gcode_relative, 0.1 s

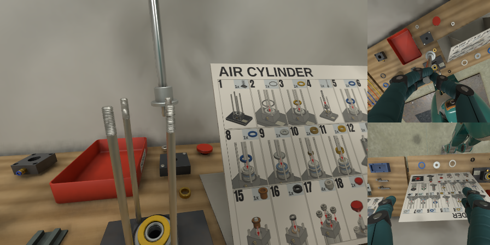R 309 -393 356, 0 0 -100, 0 100 0, 126, tips 0 -75 146, 12 74 147, -12 74 147. L 451 -9 385, 0 0 -100, -51 -86 0, 0, tips 0 10 144, 12 0 143, -12 -11 147. Base. Head -9 17. Camera 201 -14 239, 94 -14 -30, -15 -99 0

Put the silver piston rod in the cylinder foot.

T2 G91 G1 X-15.9 Y2.2 Z12.4
